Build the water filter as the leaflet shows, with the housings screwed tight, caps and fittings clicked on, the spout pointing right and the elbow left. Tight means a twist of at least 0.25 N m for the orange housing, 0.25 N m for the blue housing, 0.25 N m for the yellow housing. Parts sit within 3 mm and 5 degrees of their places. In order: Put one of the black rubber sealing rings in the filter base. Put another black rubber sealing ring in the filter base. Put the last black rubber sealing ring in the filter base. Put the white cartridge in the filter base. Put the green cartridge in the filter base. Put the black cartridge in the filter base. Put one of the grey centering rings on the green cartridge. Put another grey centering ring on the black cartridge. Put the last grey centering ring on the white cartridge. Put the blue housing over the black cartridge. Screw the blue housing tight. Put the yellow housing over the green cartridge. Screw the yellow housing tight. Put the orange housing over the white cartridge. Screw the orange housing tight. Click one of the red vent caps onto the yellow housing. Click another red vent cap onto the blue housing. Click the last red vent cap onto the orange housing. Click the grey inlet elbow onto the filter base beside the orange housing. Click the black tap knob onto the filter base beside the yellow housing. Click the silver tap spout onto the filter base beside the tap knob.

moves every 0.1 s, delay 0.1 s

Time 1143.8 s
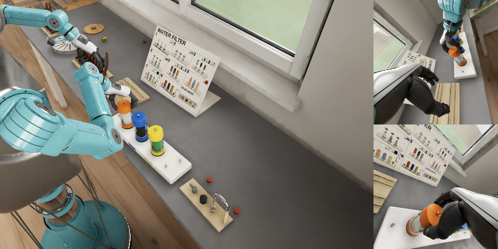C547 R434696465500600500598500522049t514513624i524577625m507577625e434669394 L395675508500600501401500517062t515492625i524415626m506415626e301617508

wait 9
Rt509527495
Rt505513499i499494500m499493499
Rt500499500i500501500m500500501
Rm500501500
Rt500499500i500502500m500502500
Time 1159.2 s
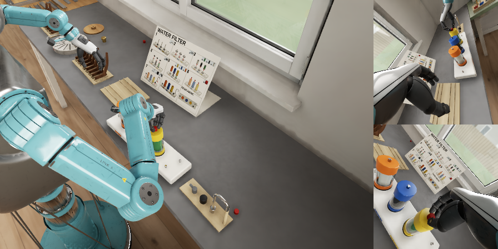C547 R470687427500600500550500587009t515534624i524559625m506557625e472655336 L395675508500600501401500517062t515492625i524415626m506415626e301617508

R500502500
R500502499
R500502499
hold
R500501500
hold
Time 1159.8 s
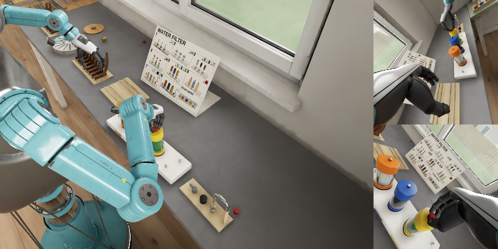C547 R470688427500600500550500587009t515534624i524559625m506557624e471655335 L395675508500600501401500517062t515492625i524415626m506415626e301617508

Rt501512496i499493497
R500503500t502520493i498489496m500492497
R500504500t502523491i498488495m500490496
R500505500t503523491i497487496
Rt503523491
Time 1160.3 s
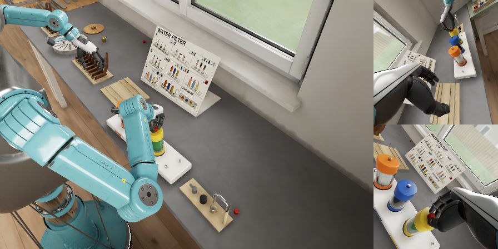C547 R470688427500600500550500587008t514534624i524558625m506557625e471655335 L395675508500600501401500517062t515492625i524415626m506415626e301617508

R499505500m499489495
Ri497487494
R499505499
R500505499
hold
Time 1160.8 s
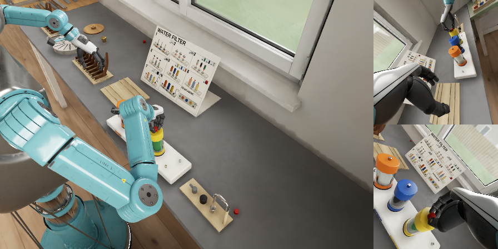C547 R470689427501600500550499587007t514535624i523558625m506556624e471655335 L395675508500600501401500517062t515492625i524415626m506415626e301617508

R499505499
R499505500t504523491i498487495m500492496
R499505500
R499505500
hold
hold
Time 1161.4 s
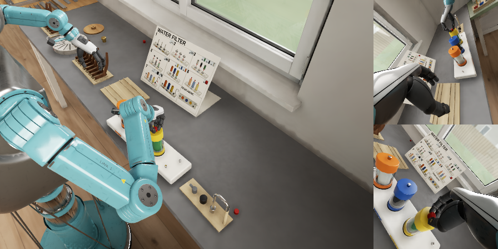C547 R471689427501600500550500587007t514535623i523558625m506555624e471655335 L395675508500600501401500517062t515492625i524415626m506415626e301617508

Rt504520492i498488496m499493497
Rt503517494i498490497m500495498
R499504500t503514495i498491497m500496499
R499503500t503513496i499492497m500497499
R499502500t503511496i499493497m500498499
Rt502511497i499493498
Rt502510497
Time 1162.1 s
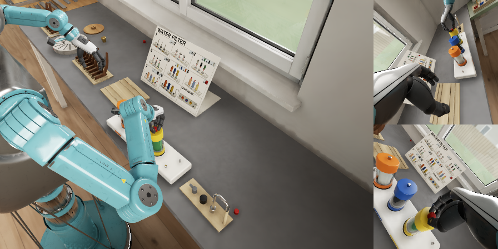C547 R470689427500600500550500587008t515534624i524558625m506556624e471655335 L395675508500600501401500517062t515492625i524415626m506415626e301617508

Rt502508498i498494498m500499500
hold
Rt502509498
hold
hold
R499502500
hold
R499501500
hold
hold
R499500500
hold
hold
hold
R499499500
hold
hold
R500498500
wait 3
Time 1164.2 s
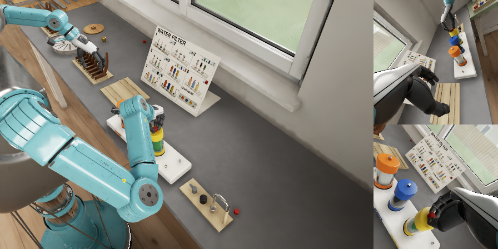C547 R470689427500600500550500587009t515534624i523559625m506557625e471655335 L395675508500600501401500517062t515492625i524415626m506415626e301617508

Rt501504499i499496499m500499500
Rt500501500i500499500m500499500
Rt500499500i500501500m500501500
R499499500t500498500i500502500m500502500
Rt500498500i500502500m500503500
Rt500497500i500502500m500503500
Rt500492500i500508500m500511500
Rt501492500i500508500m500514499
Rm500509500
hold
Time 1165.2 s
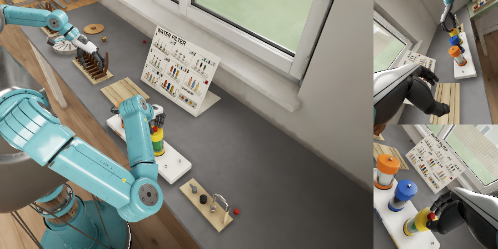C547 R470688427500600500550500587024t514527624i524567626m506566626e471655335 L395675508500600501401500517062t515492625i524415626m506415626e301617508

hold
Rt500499500m500499500
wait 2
R501489500t500501500i500499500m500499500
R503478499500501500500
R510476494500507500500
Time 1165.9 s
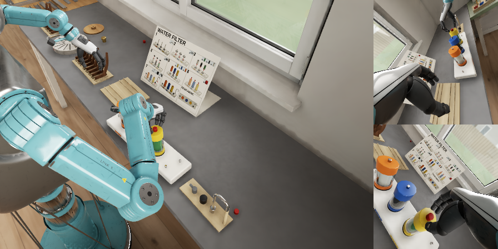C547 R470685427500600500550500587032t515523624i524570626m506571625e472655335 L395675508500600501401500517062t515492625i524415626m506415626e301617508

R518483487500514500500
R522491483500517500500
R523497482500518500500
R524499482500519500500
R524500482500519500500
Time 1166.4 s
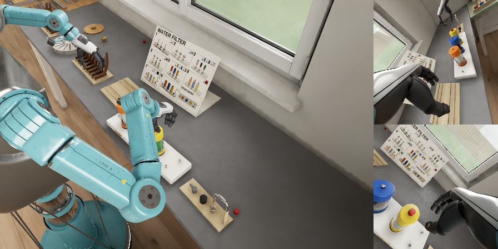C547 R479679421500600500569500573031t515524624i524570626m506570625e473651333 L395675508500600501401500517062t515492625i524415626m506415626e301617508

R523500482500518500500
R522500482499518500500
R523500482499519500500
R524501482500519499500
R523500482500518499500
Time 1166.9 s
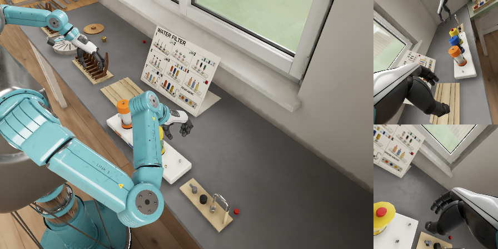C547 R493679410499600500591500542031t515524624i524570626m506570625e473650329 L395675508500600501401500517062t515492625i524415626m506415626e301617508

R523500482500518500500
R523500482500519500500e502496498
R524500482499519500500
R524500482499518500500
R524500482500518500500
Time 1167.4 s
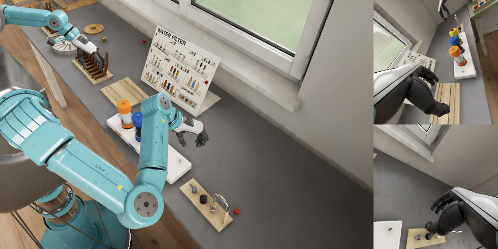C547 R505679401499600500600501509031t515524624i524570626m506570625e473648327 L395675508500600501401500517062t515492625i524415626m506415626e301617508

R524500482500518499500
R523500482500518499500
R523500483500519500500
R523500482499519500500
R523500482499518500500
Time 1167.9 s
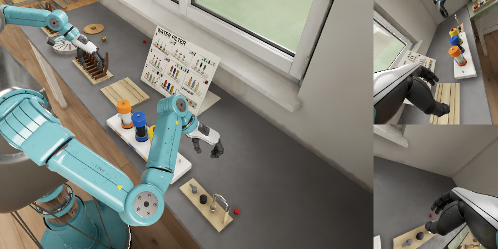C547 R518679391499600500597501475031t515524624i524570626m506570625e474648328 L395675508500600501401500517062t515492625i524415626m506415626e301617508

R523500482500518499500
R523500482500518499500
R523500482500518500500
R523500483500519500500
R522501483499519500500e506496510
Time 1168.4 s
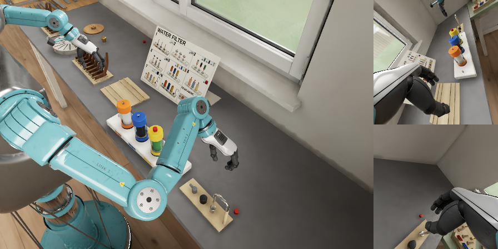C547 R529679382500600500585501448031t515524624i524570626m506570625e475648332 L395675508500600501401500517062t515492625i524415626m506415626e301617508

R523502481499518499500
R523505480500518499500
R522513480500518500500
R520520481500517500500
R515527483500514499500
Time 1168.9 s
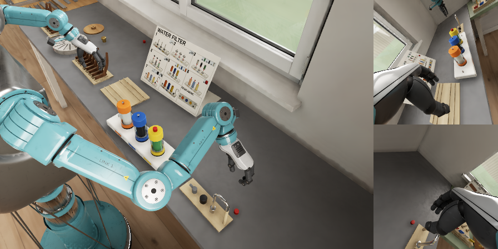C547 R542683371499600500560501420031t515524624i524570626m506570625e478647338 L395675508500600501401500517062t515492625i524415626m506415626e301617508

R510529486500510499500
R506525489499507499500
R504518493499504499500
R502509497500502500500
hold
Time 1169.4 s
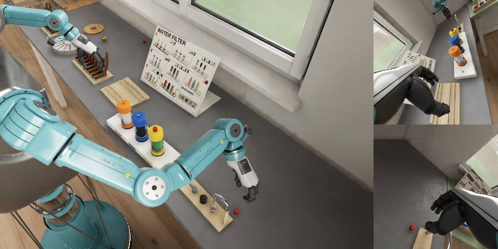C547 R547695365500600500548500412031t515524624i524570626m506570625e477649342 L395675508500600501401500517062t515492625i524415626m506415626e301617508

R500500500
hold
hold
R500507499
R500515499
R500522499
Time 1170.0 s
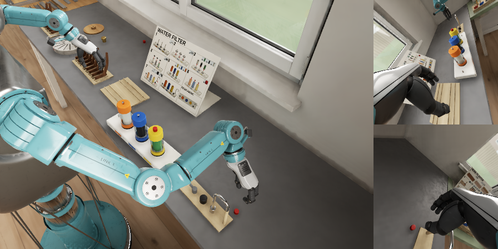C547 R547696365500600500547500412031t515524624i524570626m506570625e477650342 L395675508500600501401500517062t515492625i524415626m506415626e301617508

R500527499
R500529498
R500528499500500499500
R499528499
R499529499
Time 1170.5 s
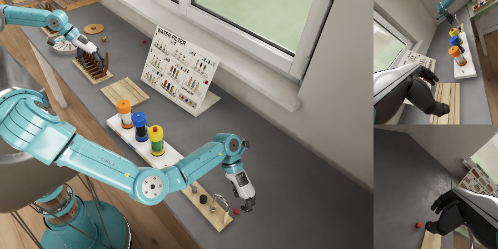C547 R547710365500600500547500412031t515524624i524570626m506570625e475654345 L395675508500600501401500517062t515492625i524415626m506415626e301617508

R499526499
R499522500
R499516500
R499511500
R499506500
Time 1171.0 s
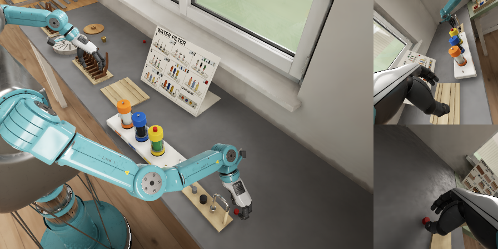C547 R546723364500600500547500412031t515524624i524570626m506570625e473656349 L395675508500600501401500517062t515492625i524415626m506415626e301617508

hold
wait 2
R501501500
R500503500
R500505500
R500506499
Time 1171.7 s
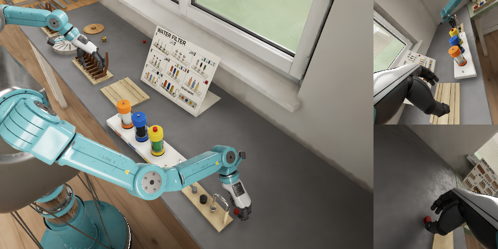C547 R546725364500600500547500412031t515524624i524570626m506570625e473657350 L395675508500600501401500517062t515492625i524415626m506415626e301617508

R500505499
R500506500
R500506500
R500505500
R500504500
